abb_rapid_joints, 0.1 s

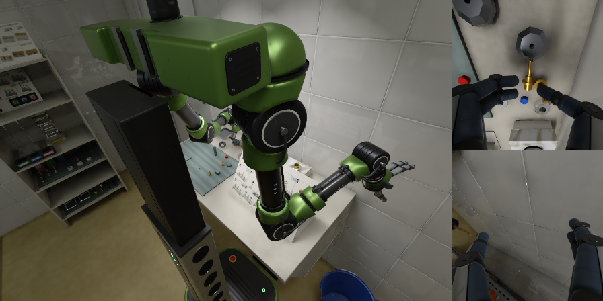R joints 24 -1 120 -6 -99 -5, 539 -435 294, 78 -37 -50, 51 -9 86, 126, tips 0 -75 146, 12 74 147, -12 74 147. L joints 28 21 59 31 -52 132, 596 434 60, -1 -5 -100, 99 -14 0, 26, tips 0 22 129, 12 -21 130, -12 -21 131. Torso joints 770. Base. Camera -224 -471 939, 48 63 -61, 73 -67 -12
T_ROB_R: MoveAbsJ [23.5,-1.4,120.2,-5.7,-98.8,-5.3], vmax, fine, tool0;
T_ROB_R: g_MoveTo 126.1;
T_ROB_R: Set_thumb [0.0,-74.9,145.6];
T_ROB_R: Set_index [11.5,73.7,146.7];
T_ROB_R: Set_middle [-11.5,73.7,146.7];
T_ROB_L: MoveAbsJ [27.8,21.4,59.4,31.5,-52.4,131.8], vmax, fine, tool0;
T_ROB_L: g_MoveTo 25.7;
T_ROB_L: Set_thumb [0.0,22.2,129.0];
T_ROB_L: Set_index [11.5,-20.7,130.0];
T_ROB_L: Set_middle [-11.5,-20.6,130.8];
Set_torso [769.5];
Set_base [0.0,0.0,0.0];

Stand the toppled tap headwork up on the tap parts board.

T_ROB_R: Set_thumb [0.0,-74.8,145.6];
T_ROB_R: Set_index [11.5,73.6,146.8];
T_ROB_R: Set_middle [-11.5,73.6,146.8];
T_ROB_L: MoveAbsJ [27.8,25.3,45.1,36.7,-43.5,123.9], vmax, fine, tool0;
T_ROB_L: g_MoveTo 26.5;
T_ROB_L: Set_thumb [0.0,22.6,129.2];
T_ROB_L: Set_index [11.5,-21.1,130.1];
T_ROB_L: Set_middle [-11.5,-21.0,131.0];
Set_base [0.1,0.1,0.0];
